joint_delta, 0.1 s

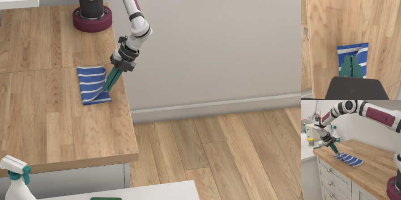R joints 30 66 57 -56 78 9, 388 -369 892, -32 -41 -86, -62 -59 51, 2. Camera 1312 -1407 1966, -45 63 -63, 81 58 0

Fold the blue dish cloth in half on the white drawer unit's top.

R473532498453473526501
